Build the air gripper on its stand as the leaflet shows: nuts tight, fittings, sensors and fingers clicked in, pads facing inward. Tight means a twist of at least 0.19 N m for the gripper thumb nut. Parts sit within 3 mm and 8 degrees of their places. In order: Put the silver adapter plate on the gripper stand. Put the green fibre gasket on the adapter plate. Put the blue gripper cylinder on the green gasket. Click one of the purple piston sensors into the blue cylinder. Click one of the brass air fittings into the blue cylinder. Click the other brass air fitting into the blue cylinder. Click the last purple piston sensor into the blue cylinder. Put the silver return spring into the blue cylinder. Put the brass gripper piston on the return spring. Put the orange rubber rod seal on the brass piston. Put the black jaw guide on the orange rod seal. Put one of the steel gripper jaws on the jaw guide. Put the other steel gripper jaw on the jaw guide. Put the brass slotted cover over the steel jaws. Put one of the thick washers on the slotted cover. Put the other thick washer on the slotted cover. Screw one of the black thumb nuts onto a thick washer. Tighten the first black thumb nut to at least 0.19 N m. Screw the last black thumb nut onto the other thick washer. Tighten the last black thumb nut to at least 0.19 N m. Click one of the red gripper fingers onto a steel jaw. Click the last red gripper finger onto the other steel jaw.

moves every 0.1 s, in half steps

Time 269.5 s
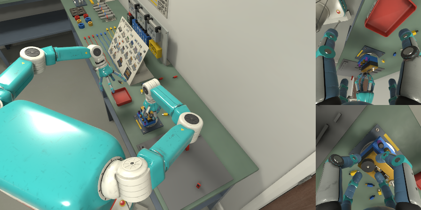C551 R495735426500600500445500584040t500474623i527500623m500526623r474500623e532671364 L440721467537590475486532594126t500573623i573500623m500427623r427500623e365654437

R499498497500390500500e502482505
R499498497500390500500
R499496497500388500500
R497496497500388500500
R499496497500388500500
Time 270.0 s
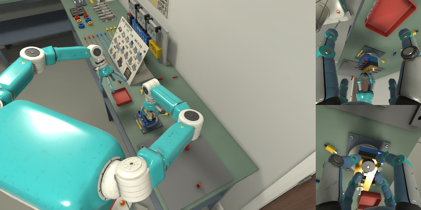C551 R495735426500600500400500495040t500474623i527500623m500526623r474500623e532668365 L440721467537590475486532594126t500573623i573500623m500427623r427500623e365655437

R500498500500388500500
R498500499500388500500
R499498497500390500500e501488503
R499498497500398500500
R500498500500434500500
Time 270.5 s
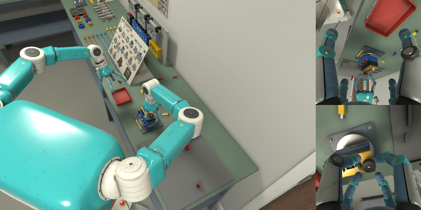C551 R495735426500600500452500412040t500474623i527500623m500526623r474500623e532666366 L440721467537590475486532594126t500573623i573500623m500427623r427500623e365655437

hold
hold
R499496497
Rt500504500i497500500m500497500r504500500
R501500498t500511500i489500500m500489500r511500500
R501502498t500511500i489500500r512500500
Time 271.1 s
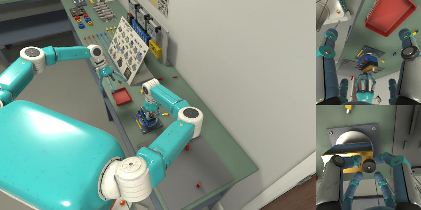C551 R495736426500600499461499408032t500478623i524500623m500523623r477500623e532666366 L440721467537590475486532594126t500573623i573500623m500427623r427500623e365655437

R501502498t500511500i488500500m500488500r512500500
R499500497t500503499i495500498m500495498r505500498
R499500497t500512492i480500488m500480488r519500488
R499500497500506500500t500523483i468500475m500468475r531500475
R501498498502538501500t500526480i464500470m500464470r535500470
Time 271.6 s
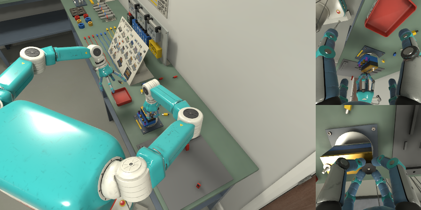C551 R495736426500600499459499409019t500484622i517500622m500517622r484500622e532666366 L440721467537590475486532594126t500573623i573500623m500427623r427500623e365655437

R500496500502572501500t500525482m500465472
R499496497500590500500i465500472r534500472
R499496497500588500500e497504503
R499496497500556500500
hold
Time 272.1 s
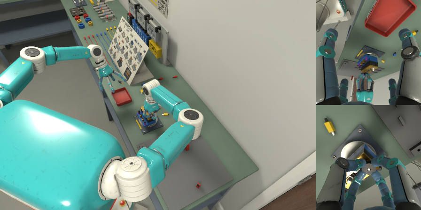C551 R496736426500600500412500453019t500485622i516500622m500517622r485500622e532667365 L440721467537590475486532594126t500573623i573500623m500427623r427500623e365654437

hold
hold
R499496497500544500500
R497496497500580500500
R497496497500560500500
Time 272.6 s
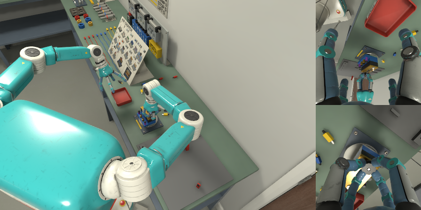C551 R496736426500600500402500481019t500485622i516500622m500517622r485500622e532669365 L440721467537590475486532594126t500573623i573500623m500427623r427500623e365654437

hold
hold
hold
R496496498500544500500
R496496498500580500500
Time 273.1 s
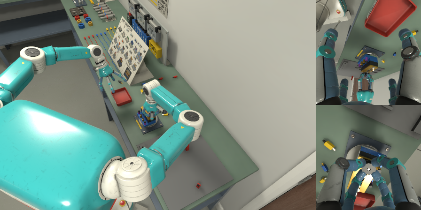C551 R496736426500600500400500502019t500485622i516500622m500517622r485500622e532669365 L440721467537590475486532594126t500573623i573500623m500427623r427500623e365654437

R496496498500562500500
hold
hold
hold
R496496498500546500500e499498502
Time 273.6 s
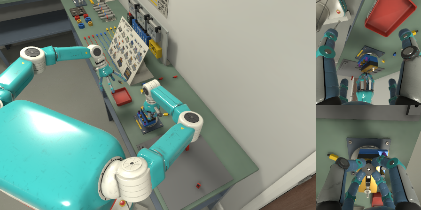C551 R496736426500600500404500528019t500485622i516500622m500517622r485500622e532670364 L440721467537590475486532594126t500573623i573500623m500427623r427500623e365654437

R496496498500582500500
R496496498500560500500
R496496498500524500500
hold
hold
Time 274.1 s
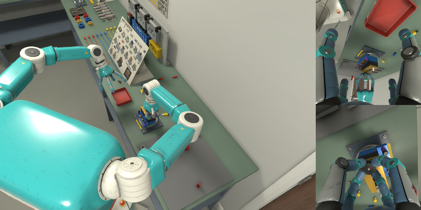C551 R496736426500600500421500561019t500485622i516500622m500517622r485500622e532671364 L440721467537590475486532594126t500573623i573500623m500427623r427500623e365655437

R496496498500546500500
R496496500500582500500
R496496500500564500500
Rt500522485m500463471r532500475
R493496501
